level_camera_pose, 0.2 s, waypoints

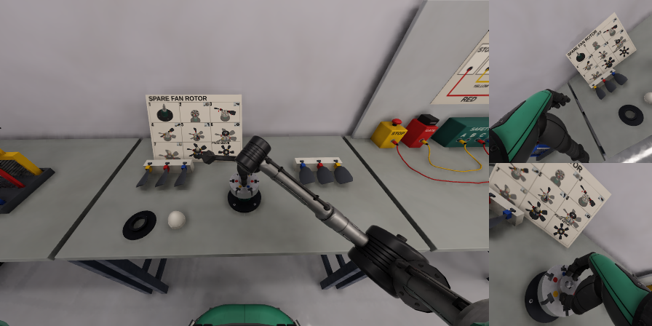R 0 418 370, -2 100 1, 0 -1 100, 32, tips 16 23 124, 24 70 126, 5 70 125, -10 43 55, -22 42 51. L -498 165 220, 0 100 0, 0 0 -100, 96, tips 15 12 123, 21 -106 124, 4 -106 125, -13 -107 122, -28 -104 102. Base. Head 0 39. Camera 536, 0 69 73, 100 0 0
R500605342498600501500499600032t500500500i500500500m500500500r500500500l500500500 L376541305500600500500500400096t500500500i500500500m500500500r500500500l500500500 B500500500 E500500

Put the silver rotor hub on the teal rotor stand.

R500604342498600500500500600017t504535487i497480494m500483494
